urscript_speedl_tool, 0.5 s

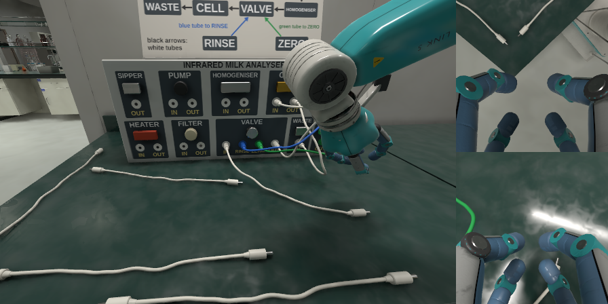R 251 166 316, 66 70 28, -18 51 -84, 23, tips 0 -18 123, 17 0 123, 0 18 123, -18 0 123. L -319 -54 137, 0 100 0, 100 0 8, 40, tips 0 27 123, 27 0 123, 0 -27 123, -27 0 123. Base. Head -5 26. Camera 278, 0 44 90, 100 0 0

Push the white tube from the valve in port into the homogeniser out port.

speedl(in_tool([-0.031, 0.095, 0.040, -0.29, 0.25, 0.37]), a=5) # right
rq_move(209) # right
set_thumb([0.000, 0.000, 0.000]) # right
set_index([0.000, 0.000, 0.000]) # right
set_middle([0.000, 0.000, 0.000]) # right
set_ring([0.000, 0.000, 0.000]) # right
speedl(in_tool([0.001, 0.000, 0.000, 0.00, 0.00, 0.00]), a=5) # left
rq_move(173) # left
set_thumb([0.000, 0.000, 0.000]) # left
set_index([0.000, 0.000, 0.000]) # left
set_middle([0.000, 0.000, 0.000]) # left
set_ring([0.000, 0.000, 0.000]) # left
set_base([0.000, 0.000, 0.000])
set_head([0.00, 0.00])
